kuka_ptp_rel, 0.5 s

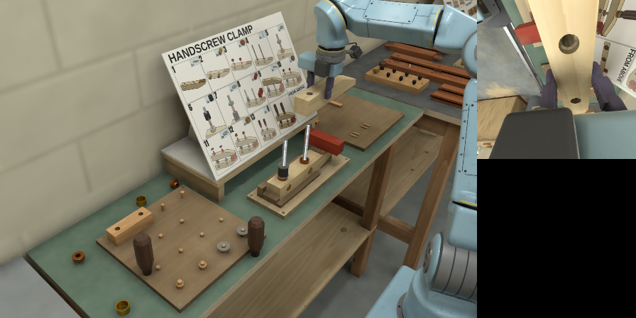R joints 71 28 78 87 -62 106 -117, 483 -154 193, -1 -1 -100, 100 1 -1, 40. Torso joints 300. Base. Camera 15 723 665, 54 -62 -57, -76 -65 0

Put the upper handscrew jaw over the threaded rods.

PTP_REL {A1 -6.14, A2 -5.12, A3 3.51, A4 3.59, A5 5.42, A6 -1.04, A7 11.62}
GRIP(0.0)
